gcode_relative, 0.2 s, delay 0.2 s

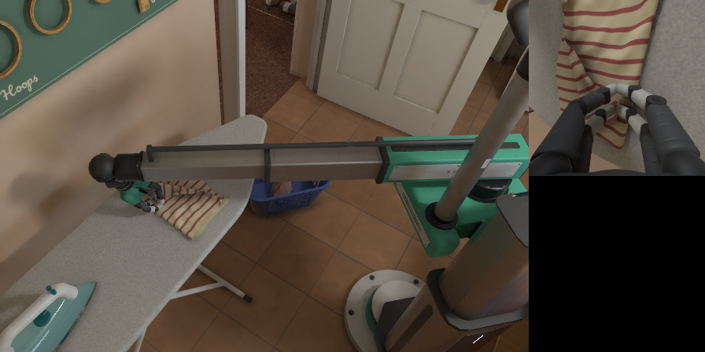R 224 956 913, 12 -41 -90, -76 55 -35, 0, tips 19 -5 147, 18 6 148, -18 5 148, -18 -9 149. Camera -599 818 2054, 60 -15 -79, -20 -98 3

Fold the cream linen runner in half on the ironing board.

G91 G1 X-0.2 Y0.2 Z19.1
